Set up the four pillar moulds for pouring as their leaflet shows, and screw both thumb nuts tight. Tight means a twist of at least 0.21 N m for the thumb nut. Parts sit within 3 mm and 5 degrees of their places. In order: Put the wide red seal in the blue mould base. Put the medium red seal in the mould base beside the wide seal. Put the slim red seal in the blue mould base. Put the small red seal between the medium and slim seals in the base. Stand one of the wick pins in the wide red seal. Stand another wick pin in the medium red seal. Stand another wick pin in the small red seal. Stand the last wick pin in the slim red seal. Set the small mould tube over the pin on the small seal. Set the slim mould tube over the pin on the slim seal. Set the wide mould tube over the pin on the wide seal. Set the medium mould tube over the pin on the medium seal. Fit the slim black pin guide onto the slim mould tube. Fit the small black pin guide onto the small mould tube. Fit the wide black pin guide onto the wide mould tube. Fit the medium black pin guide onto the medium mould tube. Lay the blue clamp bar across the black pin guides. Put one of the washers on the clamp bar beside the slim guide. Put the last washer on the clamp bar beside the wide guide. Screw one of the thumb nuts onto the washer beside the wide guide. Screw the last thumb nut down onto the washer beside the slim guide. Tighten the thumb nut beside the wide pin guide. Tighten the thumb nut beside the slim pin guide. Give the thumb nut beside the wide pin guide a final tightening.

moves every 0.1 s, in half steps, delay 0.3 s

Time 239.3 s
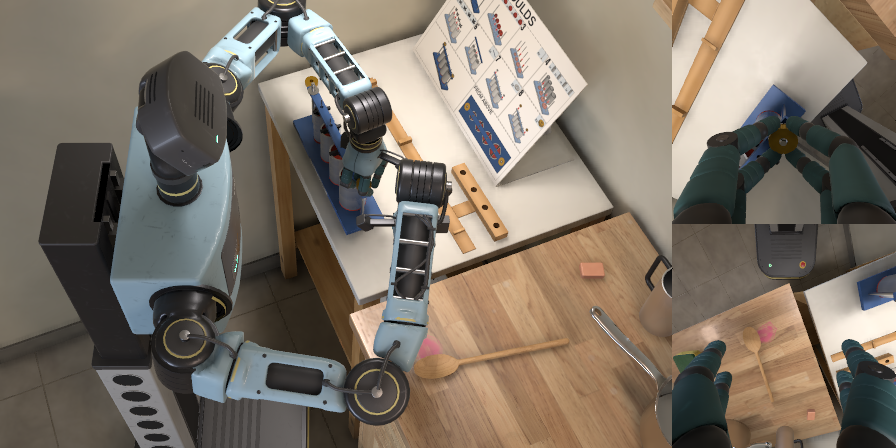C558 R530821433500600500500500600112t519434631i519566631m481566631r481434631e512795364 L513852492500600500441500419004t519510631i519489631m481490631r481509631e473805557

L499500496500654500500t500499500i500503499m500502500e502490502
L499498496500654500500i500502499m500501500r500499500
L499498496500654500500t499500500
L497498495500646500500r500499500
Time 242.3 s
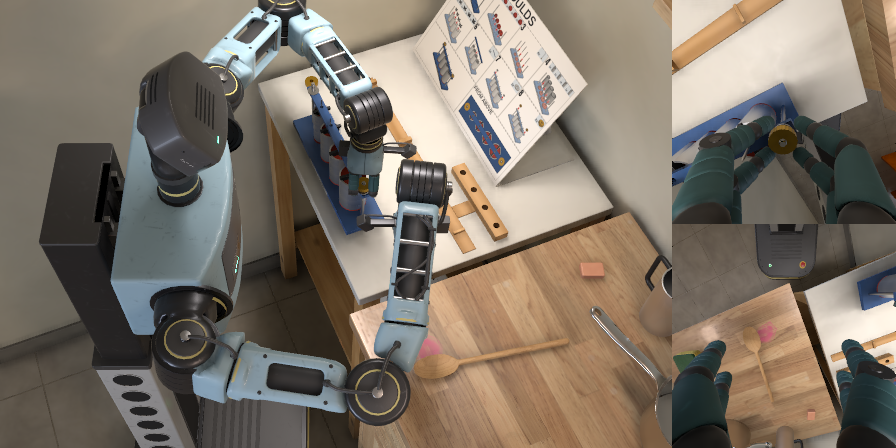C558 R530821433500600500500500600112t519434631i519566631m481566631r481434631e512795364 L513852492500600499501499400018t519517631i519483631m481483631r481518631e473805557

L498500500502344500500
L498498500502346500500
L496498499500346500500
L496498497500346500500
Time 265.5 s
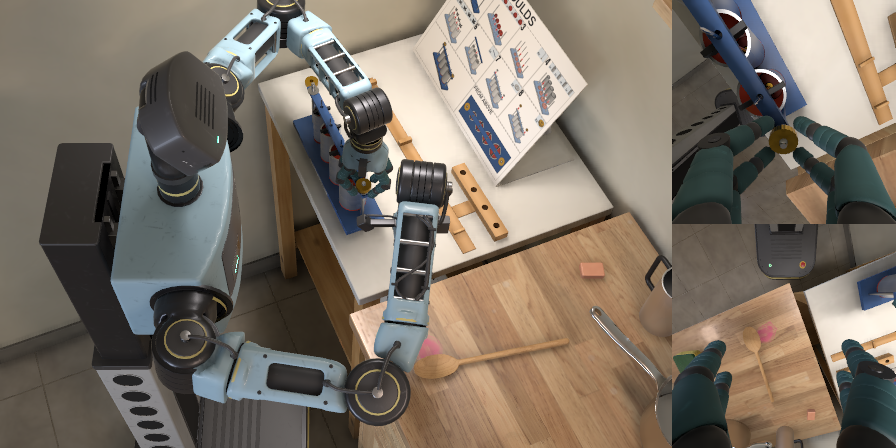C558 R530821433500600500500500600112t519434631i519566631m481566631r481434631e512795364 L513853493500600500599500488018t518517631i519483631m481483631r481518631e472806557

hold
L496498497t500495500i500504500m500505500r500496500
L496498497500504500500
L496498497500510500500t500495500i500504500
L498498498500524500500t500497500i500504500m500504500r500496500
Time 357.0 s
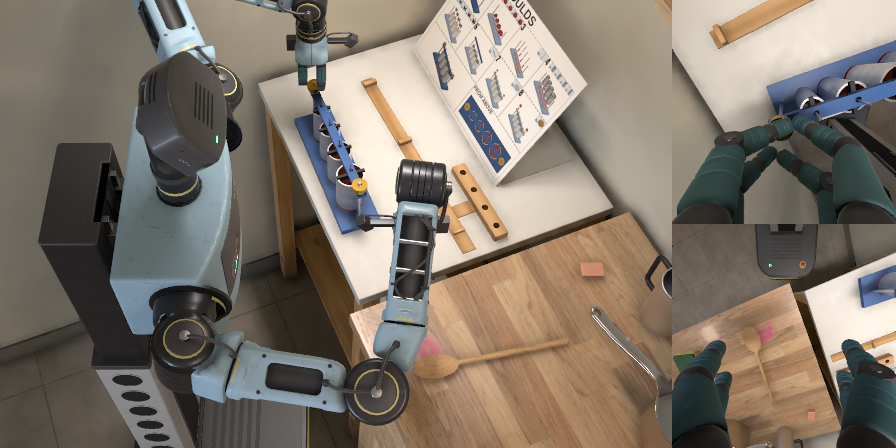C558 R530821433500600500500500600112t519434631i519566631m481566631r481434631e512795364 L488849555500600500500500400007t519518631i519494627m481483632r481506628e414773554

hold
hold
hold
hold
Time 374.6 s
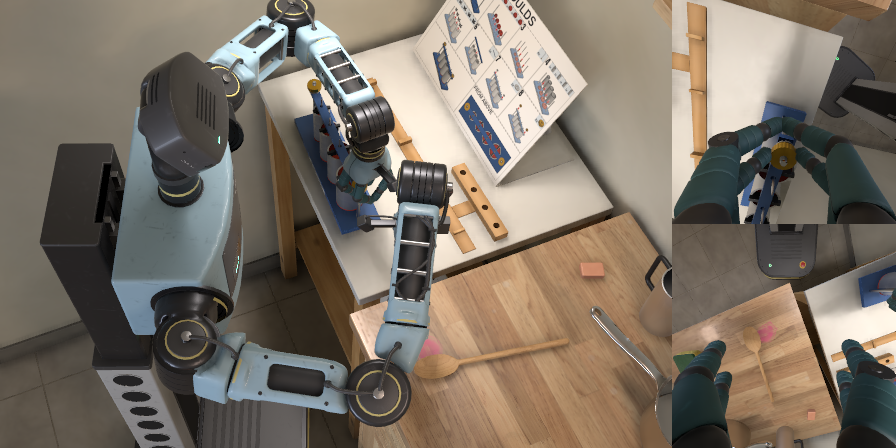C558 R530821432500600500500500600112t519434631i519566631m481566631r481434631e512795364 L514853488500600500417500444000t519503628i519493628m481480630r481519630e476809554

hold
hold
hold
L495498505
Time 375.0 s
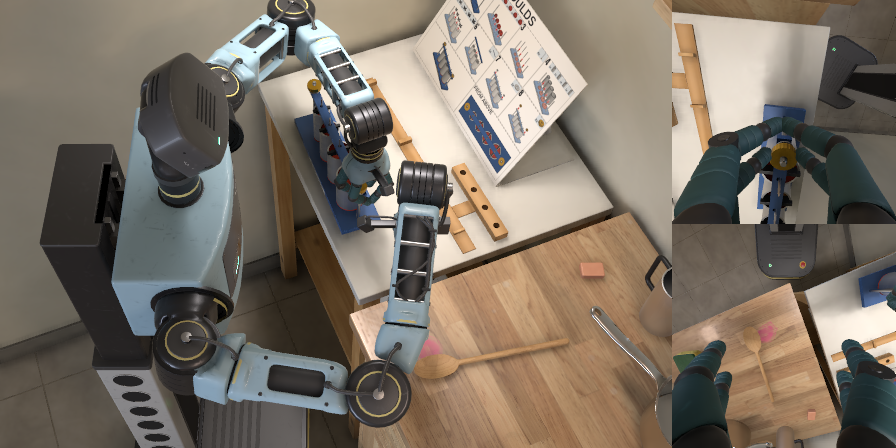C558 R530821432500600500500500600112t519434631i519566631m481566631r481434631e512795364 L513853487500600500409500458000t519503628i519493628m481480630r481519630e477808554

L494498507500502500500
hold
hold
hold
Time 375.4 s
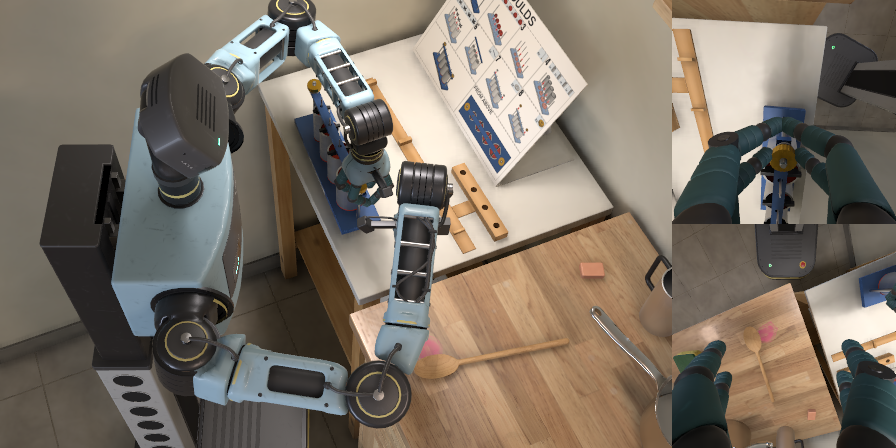C558 R530821432500600500500500600112t519434631i519566631m481566631r481434631e512795364 L513853487500600500408500460000t519503628i519493628m481481630r481518630e477808554

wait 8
Lt500485491i500525484m500531484r500469483
Lt500496497i500513492m500521491r500479491
Lt500513502i500493501m500504499r500497499
Lt500519503i500481503m500493501r500507501
Lt500520503m500493501r500508501
Li500484502m500493500r500508500
Lt500507500m500496500r500505500
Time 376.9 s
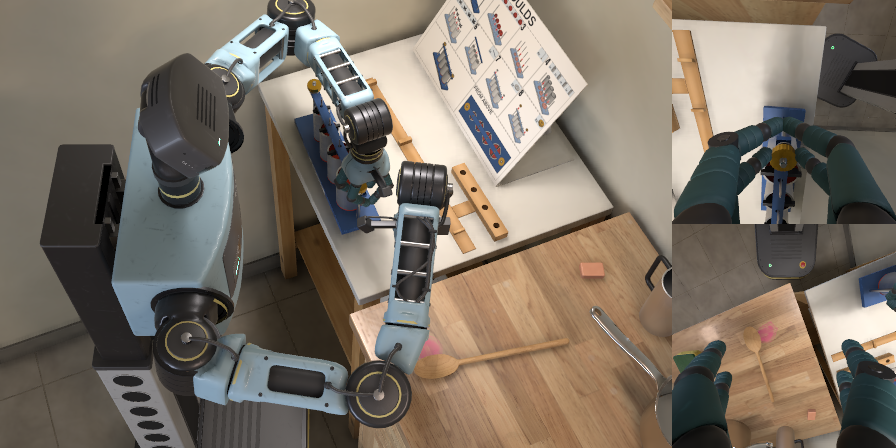C558 R530821432500600500500500600112t519434631i519566631m481566631r481434631e512795364 L513853487500600500408500460000t519506628i519493628m481480630r481519630e477808554

Lm500499500r500502500
hold
Lr500499500
L498498500500490500500
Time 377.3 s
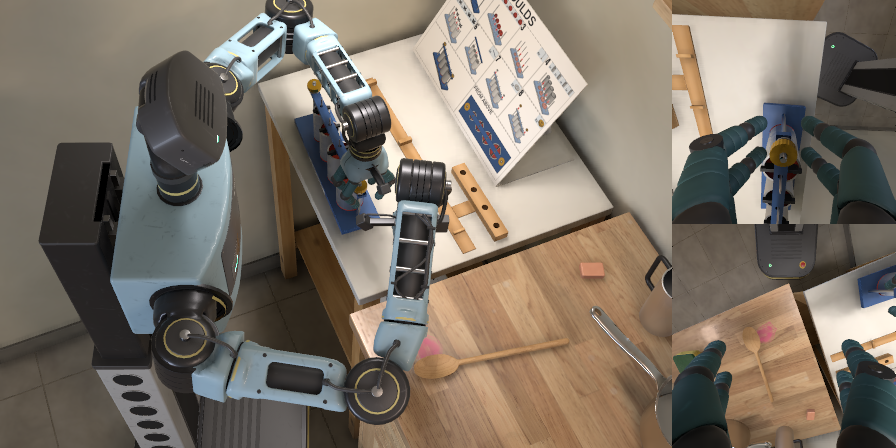C558 R530821433500600500500500600112t519434631i519566631m481566631r481434631e512795364 L513853488500600500408500460034t519525631i519475631m481473631r481527631e476808555

L502500500500464500500
L507500504500436500500
L509500506500414500500
L511498508500404500500
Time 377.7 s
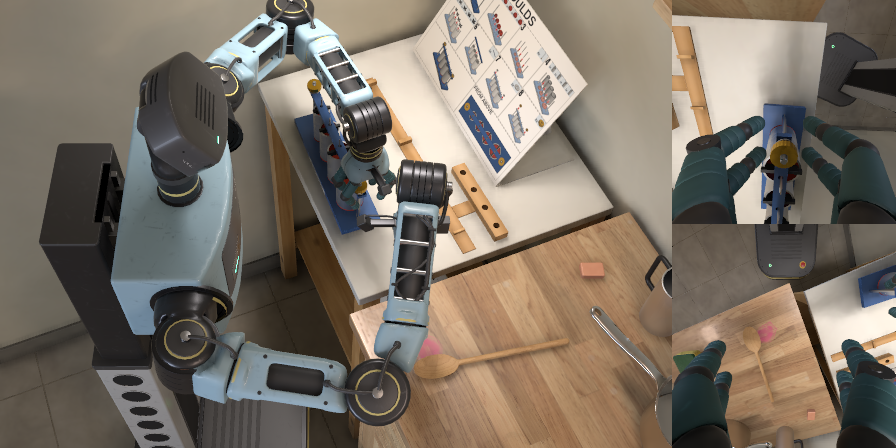C558 R530821433500600500500500600112t519434631i519566631m481566631r481434631e512795364 L513853488500600500409500459037t519526631i519473631m481473631r481527631e476808555

L508498512500400500500
L505498513500400500500
L503498513500400500500
L501498513500410498500
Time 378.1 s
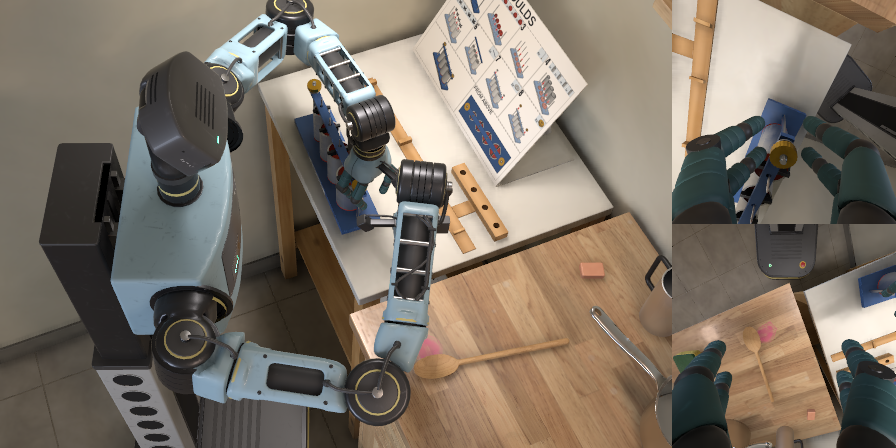C558 R530821433500600500500500600112t519434631i519566631m481566631r481434631e512795364 L515853489500600500431500428037t519526631i519473631m481473631r481527631e476808555

L500498508500436498500
hold
hold
hold
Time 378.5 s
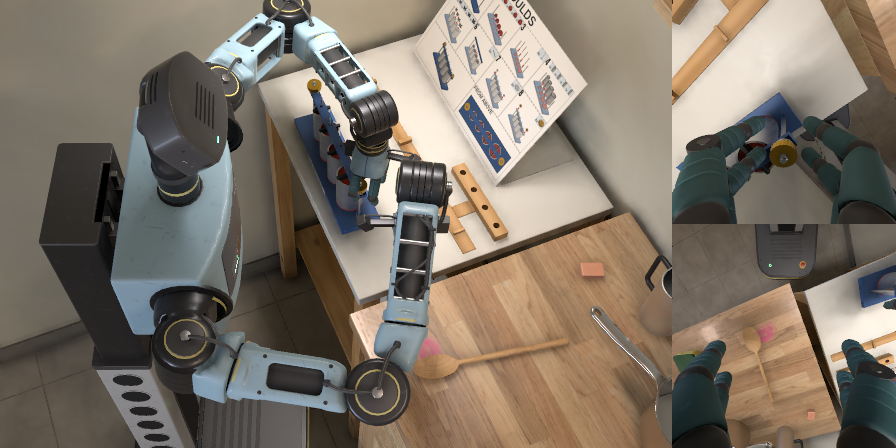C558 R530821433500600500500500600112t519434631i519566631m481566631r481434631e512795364 L516853491500600499477499403037t519526631i519473631m481473631r481527631e475808555

hold
hold
Lm500508500r500492500
Lm500505502r500495502
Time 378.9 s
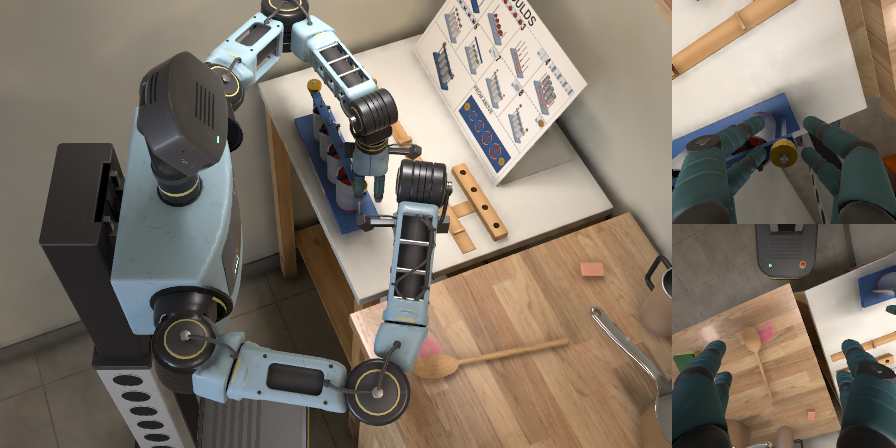C558 R530821433500600500500500600112t519434631i519566631m481566631r481434631e512795364 L516853492501600500492500400037t519526631i519473631m481473631r481527631e474808556

Lm500505502r500495502
Lm500506501r500494501
Lm500506501r500492500
Lm500507500r500491499
Lm500508500r500490499
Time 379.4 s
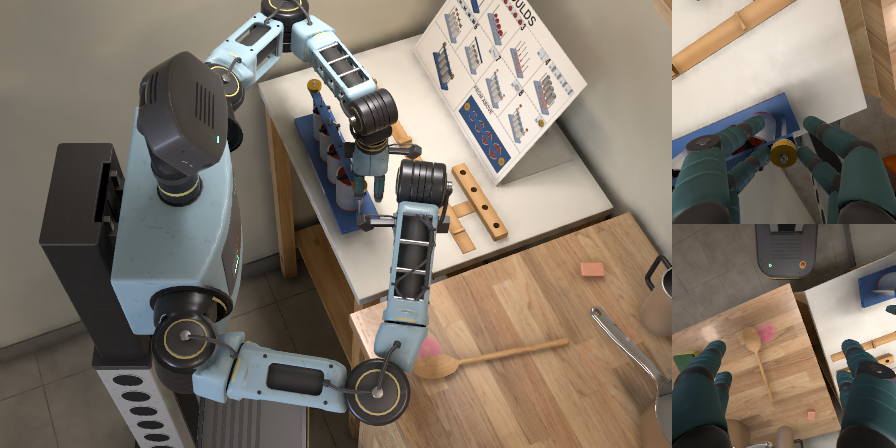C558 R530821433500600500500500600112t519434631i519566631m481566631r481434631e512795364 L516853492501600500492500400037t519526631i519473631m481478633r481522633e474808556

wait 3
Lt500496500i500504500m500511496r500491497
hold
Lt500496500i500504500
Lt500496500i500504500m500510497
Lt500496500i500504500m500508497r500492497
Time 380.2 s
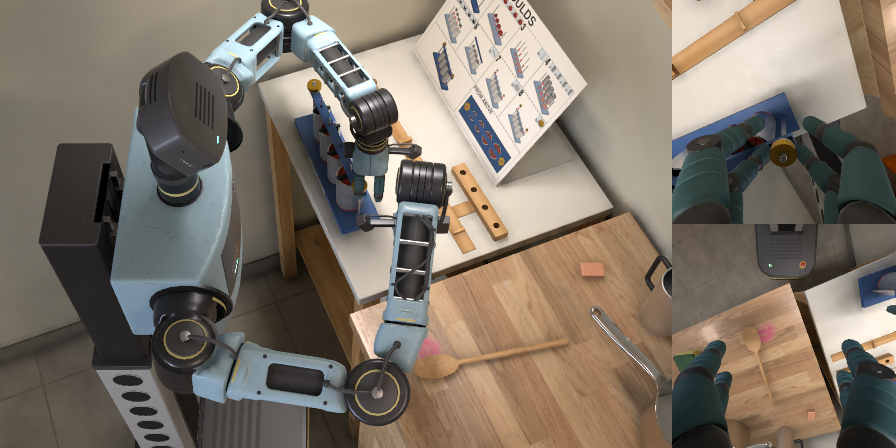C558 R530821432500600500500500600112t519434631i519566631m481566631r481434631e512795364 L516853492500600500492500400034t519525631i519475631m481479634r481520634e474808556

Lt500496500i500504500
Lt500496500i500504500
Lt500496501i500504501m500507498r500493498
Lt500496500i500504500r500494498
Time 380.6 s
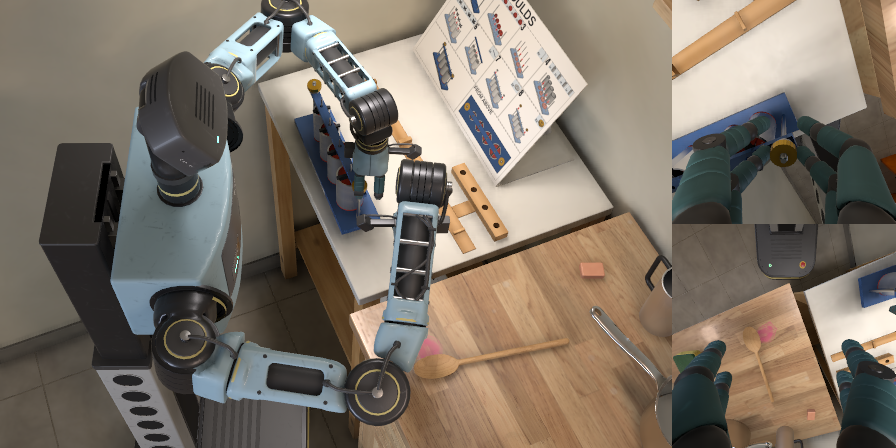C558 R530821433500600500500500600112t519434631i519566631m481566631r481434631e512795364 L516853492500600500492500400024t519520631i519479631m481479634r481520633e474808556

Lt500495500i500504500
Lt500494500i500505500
Lt500495500i500505500r500494498
Lt500495500i500505500
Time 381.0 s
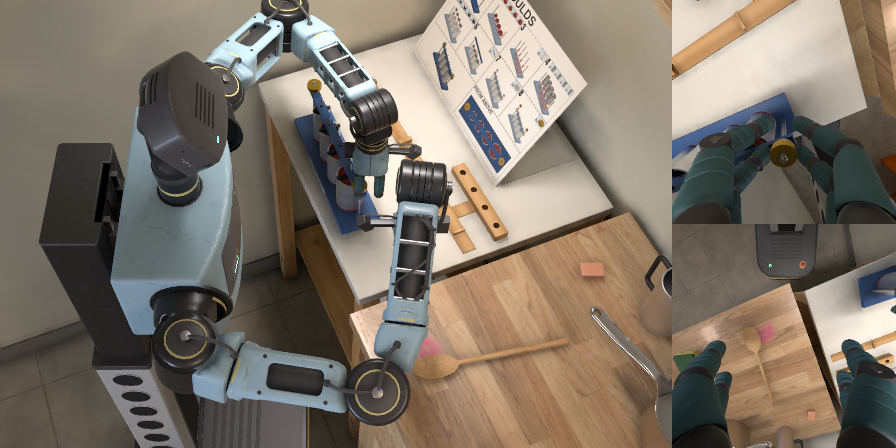C558 R530821433500600500500500600112t519434631i519566631m481566631r481434631e512795364 L516853492500600500492500400016t519515631i519483631m481479633r481521633e474808556

Lt500495500i500505500
Lt500495500i500505500r500495498
Lt500496500i500505500
Li500505500m500506498
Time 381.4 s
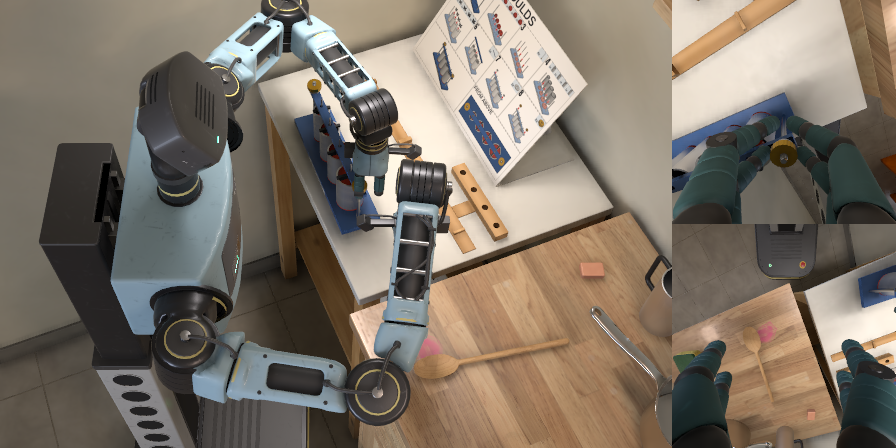C558 R530821433500600500500500600112t519434631i519566631m481566631r481434631e512795364 L516853492500600500492500400004t519509631i519489631m481479633r481521633e474808556

Lt500495497i500508496m500515494r500487495
Lt500487492i500519489m500527488r500474489
Lt500480487i500529479m500538479r500463480
Lt500478486i500531477m500541476r500460477
Lt500479487
hold
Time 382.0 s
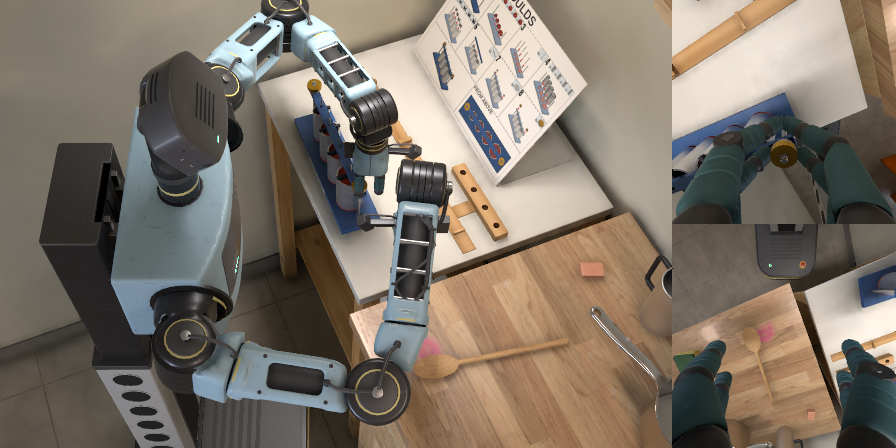C558 R530821433500600500500500600112t519434631i519566631m481566631r481434631e512795364 L516853492501600500492500400000t519504630i519494630m481480632r481520632e474808556

hold
L497498495500512500500
L497498493500522500500
L496498491502532500500
L496498491502536500500
L495498493500528500500
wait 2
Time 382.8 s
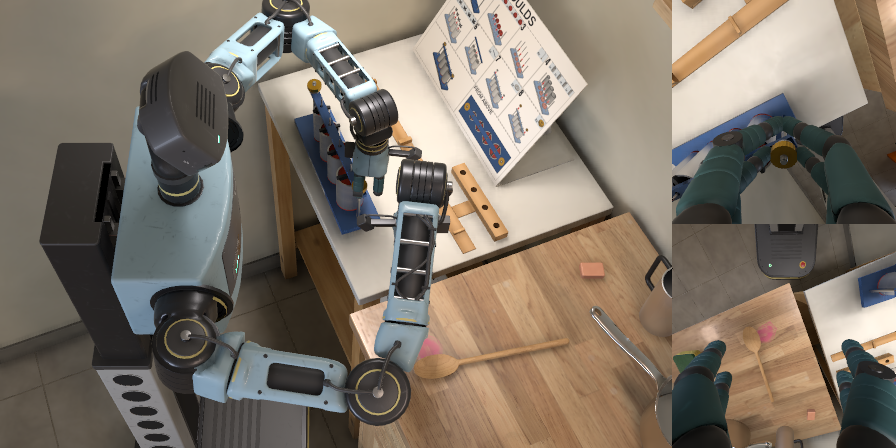C558 R530821433500600500500500600112t519434631i519566631m481566631r481434631e512795364 L516853492501600500484500401000t519504630i519494630m481480632r481519632e475808555

hold
hold
hold
hold
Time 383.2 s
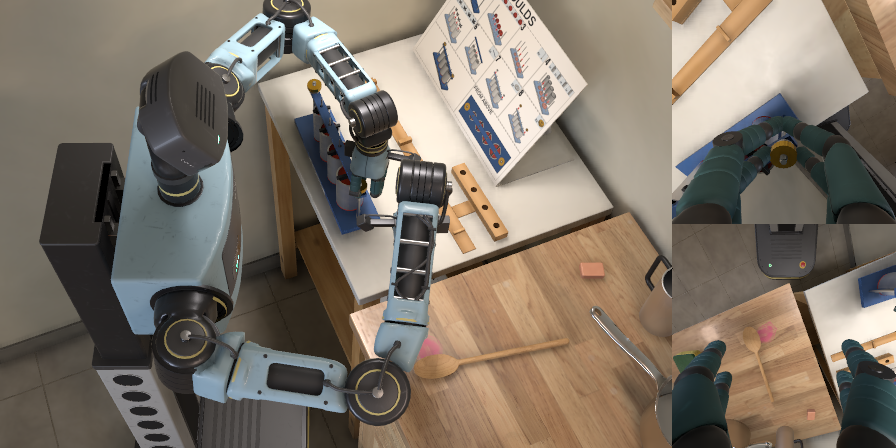C558 R530821433500600500500500600112t519434631i519566631m481566631r481434631e512795364 L516853491501600500472500404000t519504630i519494630m481480632r481519632e475808555

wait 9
L496498497500498500500
L496498499500496500500
L496498499500492500500
L498498500502492500500
hold
hold
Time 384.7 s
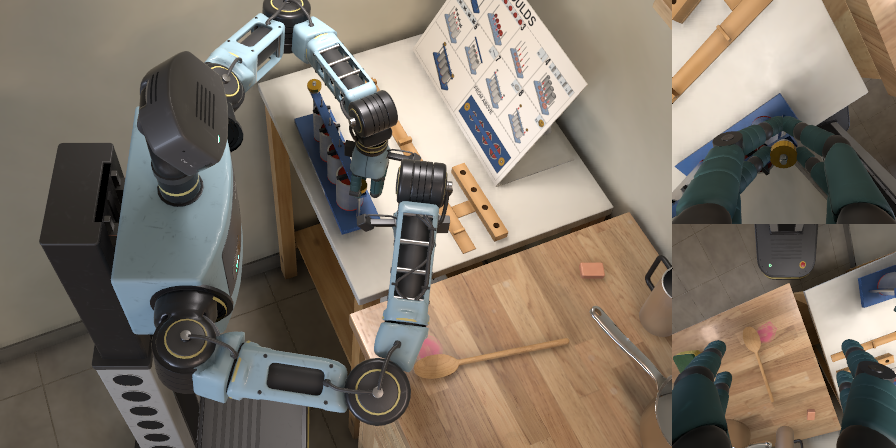C558 R530821433500600500500500600112t519434631i519566631m481566631r481434631e512795364 L516853491501600499473500404000t519504630i519494630m481480632r481519632e475808555

L496498497500498500500
hold
hold
Lt500480487
hold
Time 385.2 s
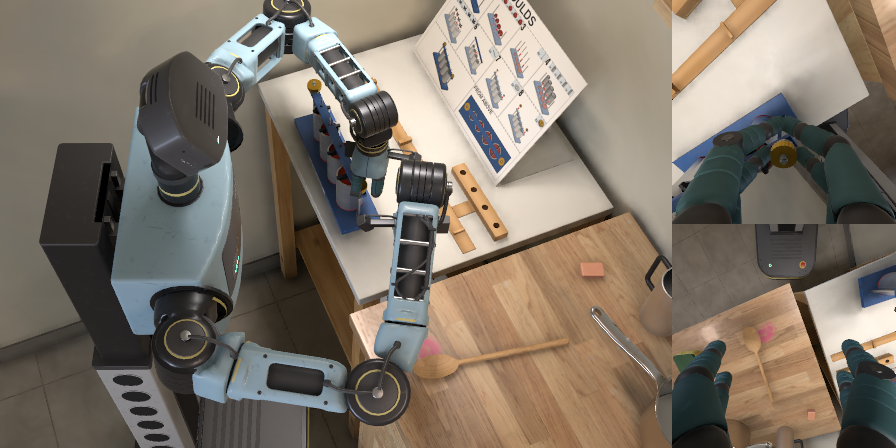C558 R530821433500600500500500600112t519434631i519566631m481566631r481434631e512795364 L516853491500600500477500403000t519504630i519494630m481480632r481519632e475808555

L496498497500502500500
hold
L496498497500504500500
hold
L496498497500504500500
hold
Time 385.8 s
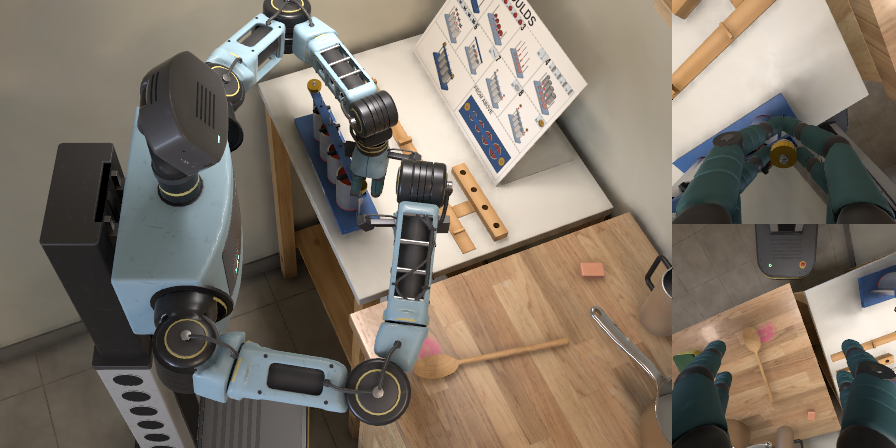C558 R530821433500600500500500600112t519434631i519566631m481566631r481434631e512795364 L516853491500600500476500403000t519503629i519494630m481480632r481519632e475808555

L496498497500504500500
L496498497500504500500
L496498497500504500500
L496498497500504500500
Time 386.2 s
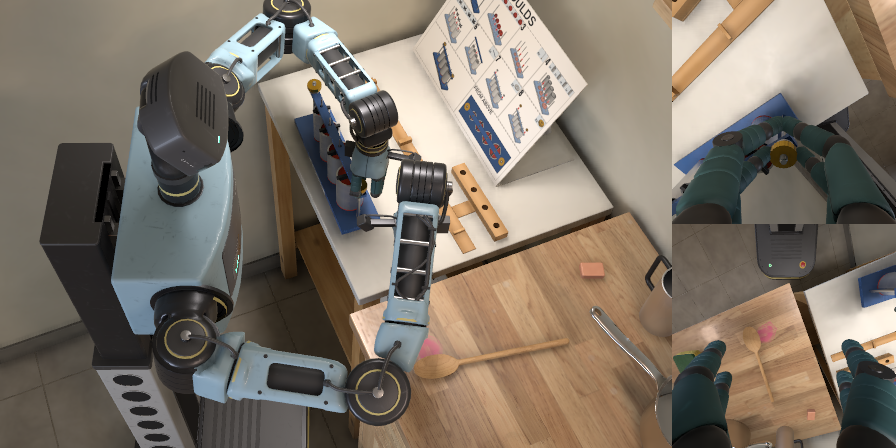C558 R530821433500600500500500600112t519434631i519566631m481566631r481434631e512795364 L516853491500600500474500403000t519503629i519494630m481480632r481519632e475808555

L496498497500504500500
L496498497500504500500
L496498497500504500500
L496498497500506500500
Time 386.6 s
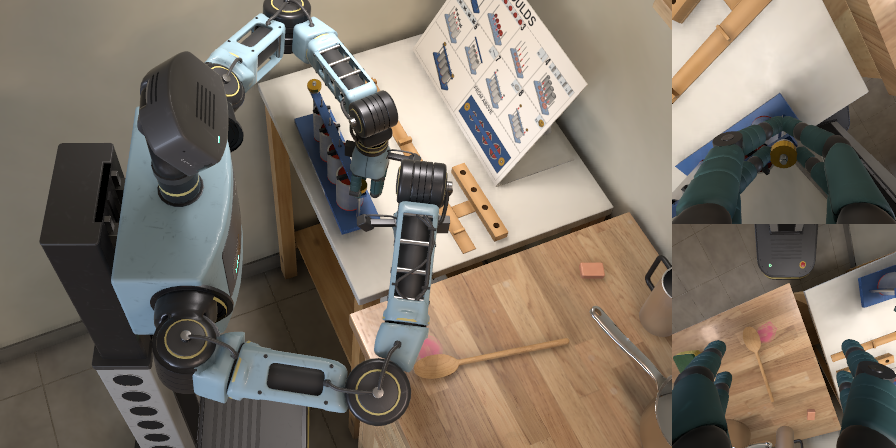C558 R530821433500600500500500600112t519434631i519566631m481566631r481434631e512795364 L516853491500600500472500404000t519503629i519494630m481480632r481519632e475808555

hold
L496498497500506500500
hold
L496498497500504500500
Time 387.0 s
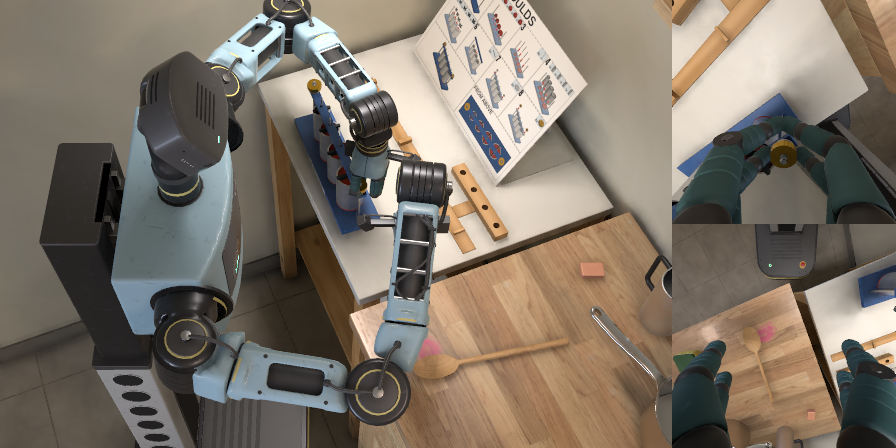C558 R530821433500600500500500600112t519434631i519566631m481566631r481434631e512795364 L516853491500600500470500404000t519503629i519494630m481480632r481519632e475808555

L496498497500504500500
L496498497500506500500
hold
hold
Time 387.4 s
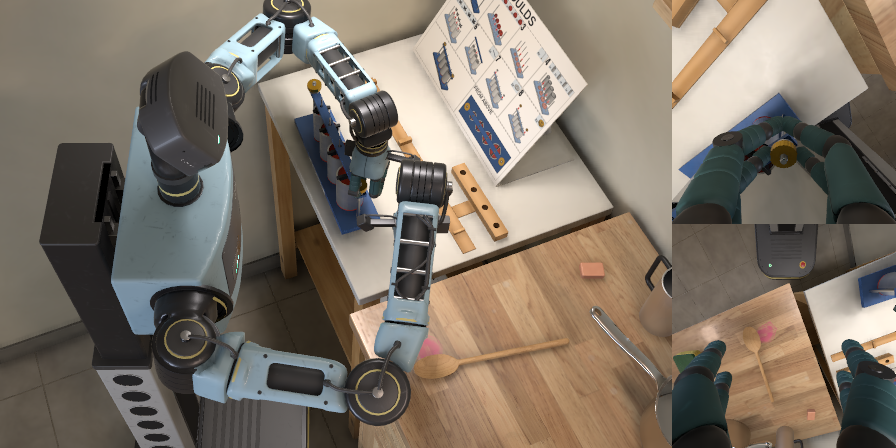C558 R530821433500600500500500600112t519434631i519566631m481566631r481434631e512795364 L516853491500600500469500405000t519503629i519494630m481480632r481519632e475808555

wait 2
Lt500483490i500527482m500537480r500465481
Lt500498497i500510493m500521491r500480491
Lt500516501i500488500m500501498r500499498
Lt500517501i500480501m500494499r500506499
Lt500519502m500493499r500507499
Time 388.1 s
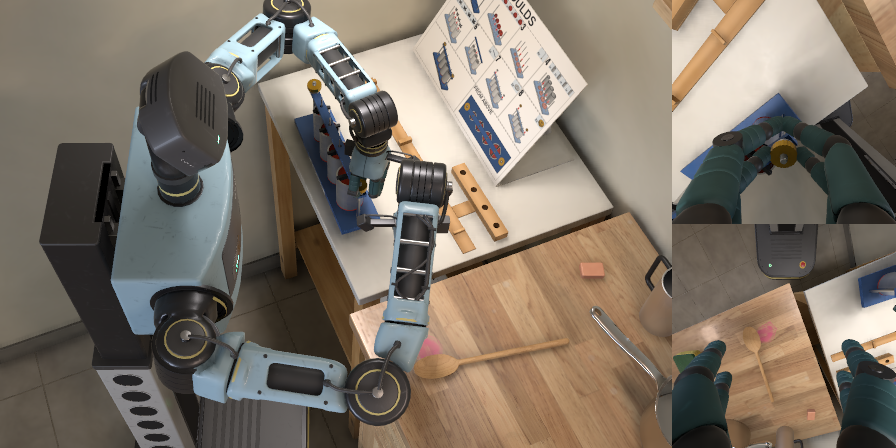C558 R530821433500600500500500600112t519434631i519566631m481566631r481434631e512795364 L516853491500600500467500406000t519504630i519494630m481480632r481519632e475808555

L498498498m500494499r500507500
Lm500497499r500503500
hold
L498492498m500501500
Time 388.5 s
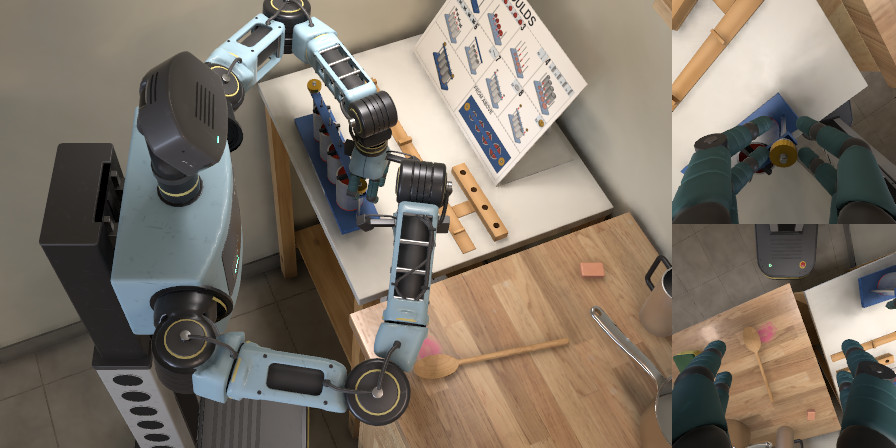C558 R530821433500600500500500600112t519434631i519566631m481566631r481434631e512795364 L515853491500600499467500406028t519522631i519478631m481475631r481525631e475808555

L496482497500498500500r500499500
L496474499500486500500
L494472499500468500500
L491476502500442500500
L485484503500420500500
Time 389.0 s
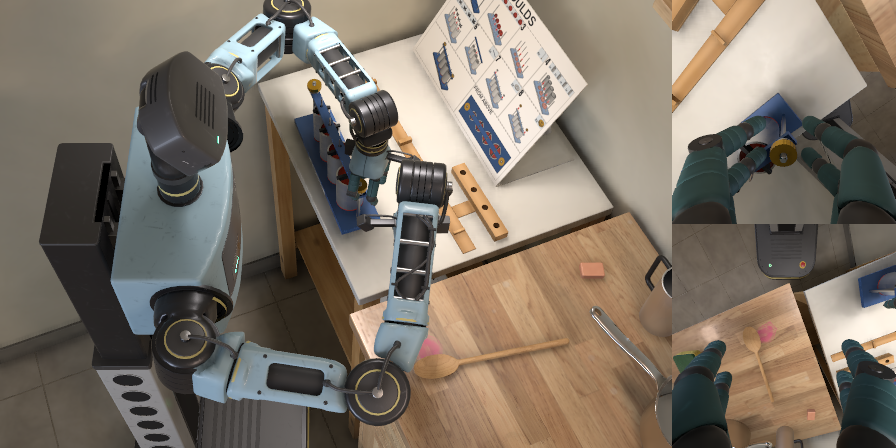C558 R530821433500600500500500600112t519434631i519566631m481566631r481434631e512795364 L516853491500600499467499406035t519526631i519474631m481474631r481527631e475808555

L480490506502406500500
L480494506502402500500
L483496505500412500500
L485496503500428500500
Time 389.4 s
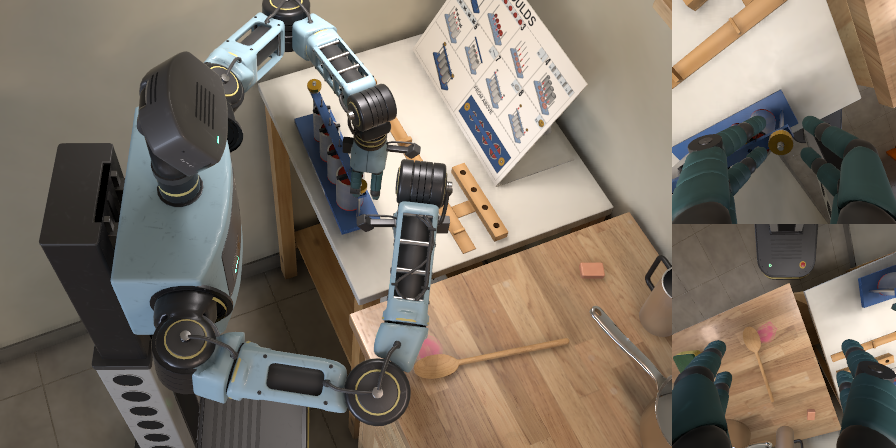C558 R530821433500600500500500600112t519434631i519566631m481566631r481434631e512795364 L515849491500600499491499400035t519526631i519474631m481474631r481526631e475807556

L489498502500450500500
hold
hold
hold
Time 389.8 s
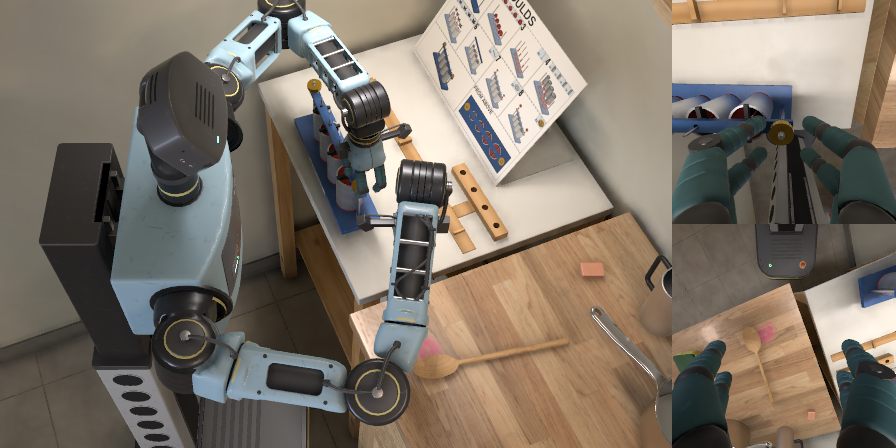C558 R530821433500600500500500600112t519434631i519566631m481566631r481434631e512795364 L512848492500600500538499408035t519526631i519474631m481474631r481526631e473806557

hold
hold
L496504497t500495500i500505500m500505500r500495500
L496510497
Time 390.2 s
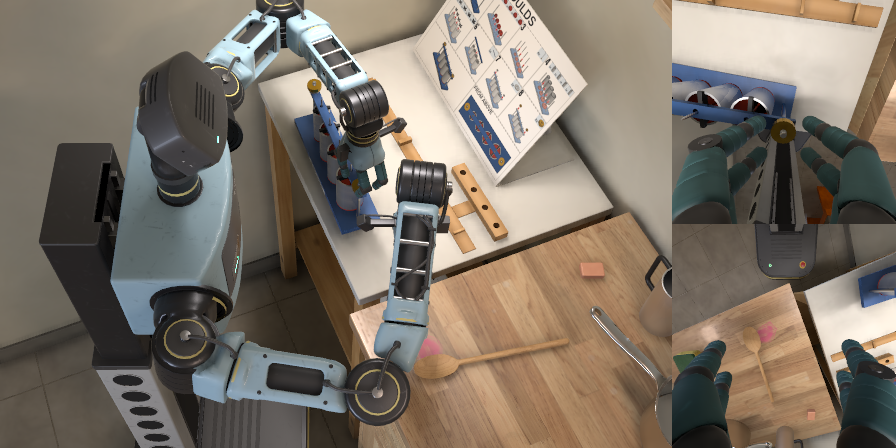C558 R530821433500600500500500600112t519434631i519566631m481566631r481434631e512795364 L512848493500600500549500413035t519526631i519474631m481474631r481526631e472806557

L495516497t500495500i500505500
L496520497t500495500i500505500m500504500r500495500
L496522497t500496500i500504500m500504500r500495500
L498522498t500497499i500504499m500504499r500496499
L498516498t500492497i500512496m500512496r500488496
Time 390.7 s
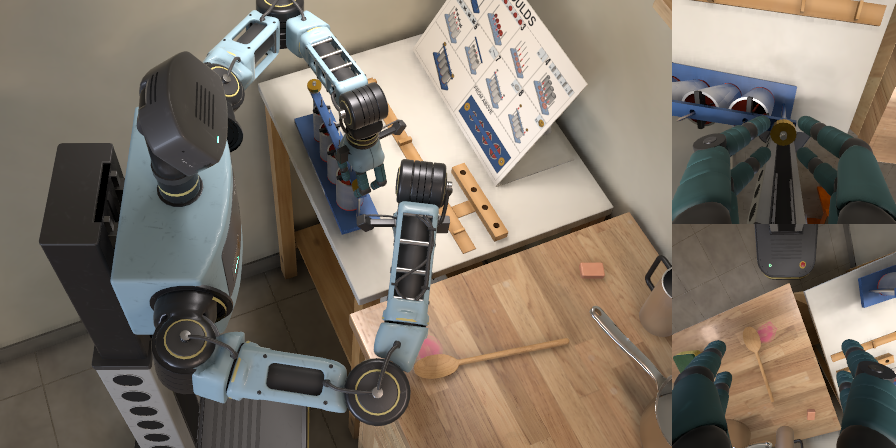C558 R530821433500600500500500600112t519434631i519566631m481566631r481434631e512795364 L511850493500600500549500413026t519521631i519479631m481479631r481522631e472807557

Lt500498499i500503499m500503499r500497499
Lt500495499i500508498m500507498r500492498
Lt500504502i500495502m500496502r500504502
Li500495502m500495502
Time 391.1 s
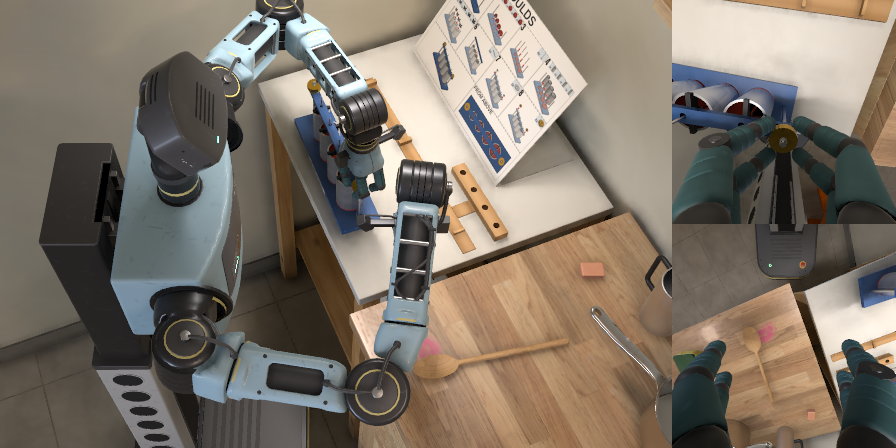C558 R530821433500600500500500600112t519434631i519566631m481566631r481434631e512795364 L511853492500600500549500413012t519514630i519486629m481486629r481514629e472807557

Li500493502m500494503r500506502
L496500497t500496500i500502501m500502501r500498501
hold
Li500505500m500506500
L496500497500502500500t500495500i500505500m500505500r500495500
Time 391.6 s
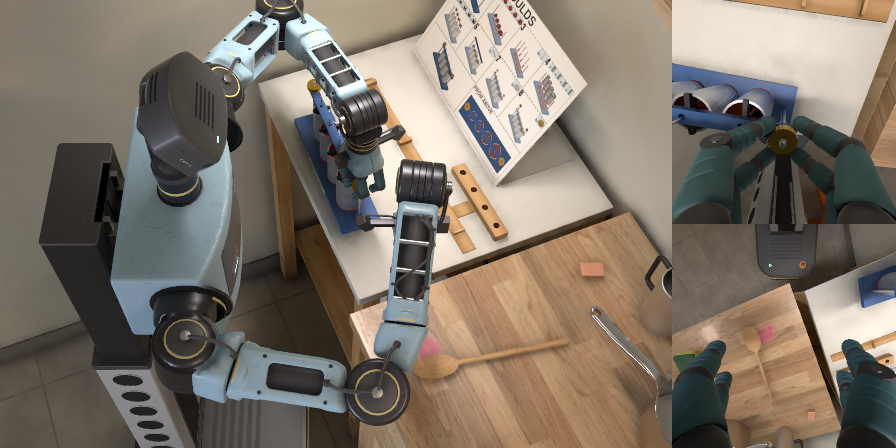C558 R530821433500600500500500600112t519434631i519566631m481566631r481434631e512795364 L511853492500600500549500413017t519517631i519483631m481483631r481516630e472808557

L496500497500504500500i500506500m500505500r500495500
L496500497500506500500t500496500i500501500m500506500r500495500
L496500497500512500500t500495500m500506500r500499500
L496500499500526500500t500494500m500506500r500501500
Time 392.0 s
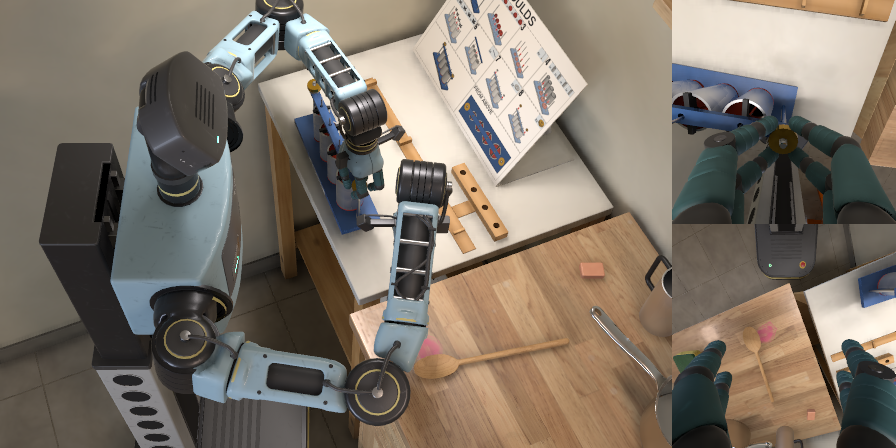C558 R530821433500600500500500600112t519434631i519566631m481566631r481434631e512795364 L511854492500600500549500413009t519512631i519487631m481487631r481512631e471808557

L496500499500542500500t500498499i500504498m500503498r500498499
L498500500500552500500t499491495i500518493m500516492r500484493e502492500
L498500500500556500500t499483489i500530484m500527483r500472484
L498500498500542500500t499477486i500536477m500534476r500465477
